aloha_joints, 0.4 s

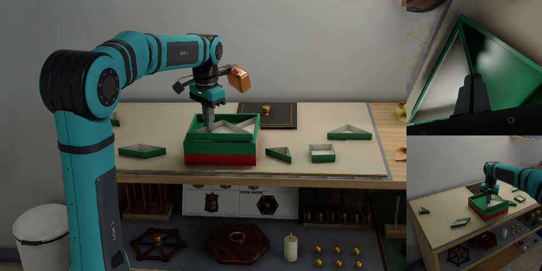R joints -2 0 105 0 75 30, 651 22 910, 0 0 -100, 47 88 0, 2. Camera -607 -612 1556, 80 42 -43, 43 -90 -6
[-0.037, 0.001, 1.832, 0.000, 1.301, 0.530, 0.02]

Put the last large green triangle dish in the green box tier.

[-0.039, 0.008, 1.832, -0.001, 1.294, 0.532, 0.00]
